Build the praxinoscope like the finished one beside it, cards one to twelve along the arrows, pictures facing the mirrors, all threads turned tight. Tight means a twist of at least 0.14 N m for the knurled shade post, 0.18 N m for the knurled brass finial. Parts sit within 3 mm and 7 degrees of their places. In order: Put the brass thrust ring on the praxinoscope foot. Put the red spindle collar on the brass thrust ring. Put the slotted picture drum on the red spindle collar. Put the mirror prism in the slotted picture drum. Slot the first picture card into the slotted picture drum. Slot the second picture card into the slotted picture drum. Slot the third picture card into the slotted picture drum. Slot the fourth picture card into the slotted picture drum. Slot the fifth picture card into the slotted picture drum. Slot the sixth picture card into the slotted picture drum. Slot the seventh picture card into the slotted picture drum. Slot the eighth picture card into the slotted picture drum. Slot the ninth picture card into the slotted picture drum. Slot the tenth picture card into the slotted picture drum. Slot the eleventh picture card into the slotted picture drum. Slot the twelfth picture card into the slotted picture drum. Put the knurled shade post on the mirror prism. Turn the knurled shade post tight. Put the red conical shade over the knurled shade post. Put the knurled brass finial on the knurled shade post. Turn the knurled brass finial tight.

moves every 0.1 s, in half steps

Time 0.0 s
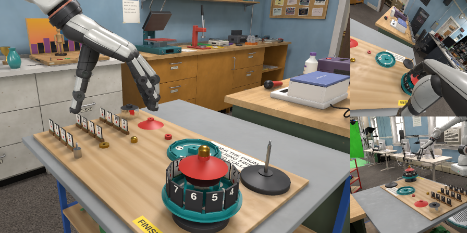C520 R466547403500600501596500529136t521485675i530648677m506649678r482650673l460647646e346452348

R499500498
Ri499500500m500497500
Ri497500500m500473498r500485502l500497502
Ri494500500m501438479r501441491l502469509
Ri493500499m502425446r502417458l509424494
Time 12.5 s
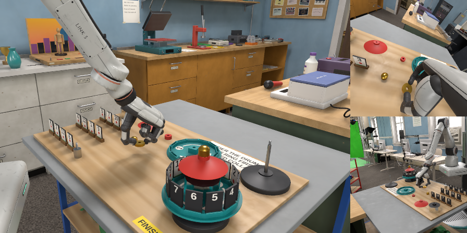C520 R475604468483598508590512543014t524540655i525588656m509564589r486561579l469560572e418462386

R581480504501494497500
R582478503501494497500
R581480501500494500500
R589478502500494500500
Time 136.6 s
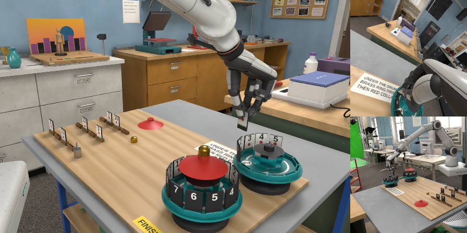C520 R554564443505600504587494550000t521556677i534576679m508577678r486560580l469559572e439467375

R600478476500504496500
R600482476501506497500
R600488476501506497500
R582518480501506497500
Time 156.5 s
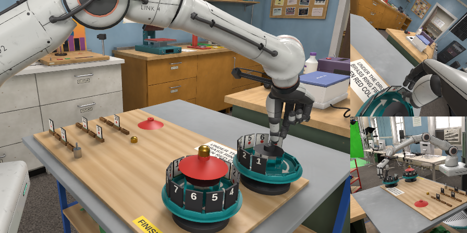C520 R578581444505600507557492582016t522548677i534585678m509585678r486556592l469557582e466493376

R466436517500502500500r500501502l501499502
R438460536l501499501
R417484549498502501500l501499501
R412502552498504501500l500499501
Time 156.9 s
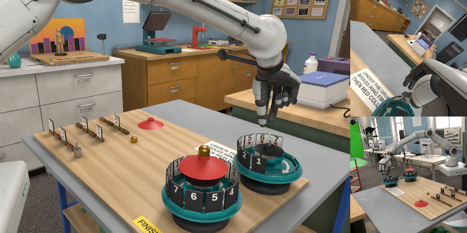C520 R567571451505600507558492581016t522548677i534585678m509585678r486557594l470556584e457482378

R407508555
R407508555500502500500
R408506554500504500500
R408508554l501500500
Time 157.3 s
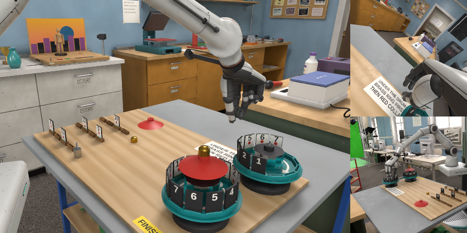C520 R547573463506600506561491579016t522548677i534585678m509585678r486557594l469555585e445473381

R408508554498502501500
R408508554499502503500
R408506552501502502500
R404508549500504500500
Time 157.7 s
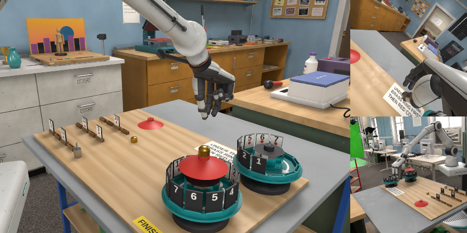C520 R527576475505600506562492578016t522548677i534585678m509585678r486557594l470555585e435468384

R402506546
R405506542501502502500
R406506540501502502500
R408506536501504502500
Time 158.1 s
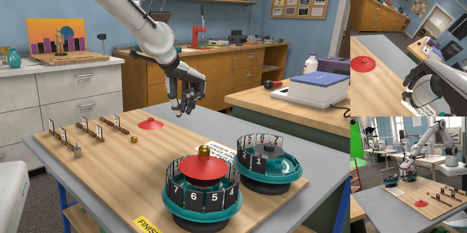C520 R506578485506600506564492576016t522548677i534585678m509585678r486557594l470555585e425464386

R407506534
R412506530500502500500
R410506526500504500500
R405506524
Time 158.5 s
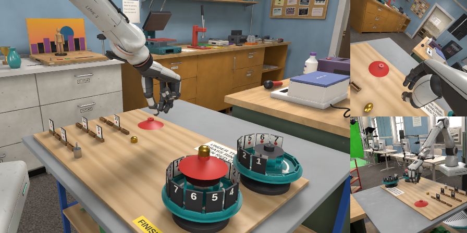C520 R486580493506600506566491575016t522548677i534585678m509585678r486557594l470555585e417462387

R400508524499504503500
R395508523
R396508520500504500500
R392508517
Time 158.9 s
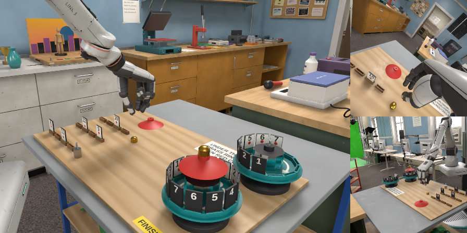C520 R464581498506600506568492573016t522548677i534585678m509585678r486557594l470555585e409460388

R393508515501502502500
R393508510499504503500
R395508509
R395508509501502502500
